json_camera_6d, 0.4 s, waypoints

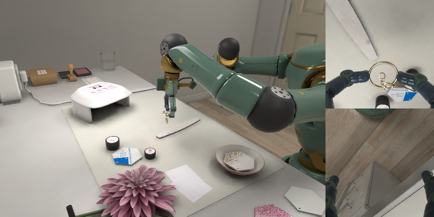R 206 -32 816, -1 91 42, -24 40 -88, 83, tips 0 -50 96, 0 49 97. L 15 15 625, -7 91 40, 19 40 -89, 24, tips 0 21 85, 0 -14 84. Camera 350, 2 -91 -41
{"right": {"position": [0.206, -0.032, 0.816], "rotation": [0.971, 0.111, -0.211, -0.238, 0.401, -0.884], "gripper": 0.083, "thumb": [0.000, -0.050, 0.096], "index": [0.000, 0.049, 0.097]}, "left": {"position": [0.015, 0.015, 0.625], "rotation": [0.979, -0.016, 0.202, 0.191, 0.404, -0.895], "gripper": 0.024, "thumb": [0.000, 0.021, 0.085], "index": [0.000, -0.014, 0.084]}}

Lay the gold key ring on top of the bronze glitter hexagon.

{"right": {"position": [0.206, -0.033, 0.815], "rotation": [0.971, 0.113, -0.211, -0.238, 0.401, -0.885], "gripper": 0.083, "thumb": [0.000, -0.049, 0.096], "index": [0.000, 0.049, 0.097]}, "left": {"position": [0.143, 0.052, 0.548], "rotation": [0.999, 0.044, -0.023, -0.039, 0.409, -0.912], "gripper": 0.010, "thumb": [0.000, 0.016, 0.083], "index": [0.000, -0.007, 0.081]}}
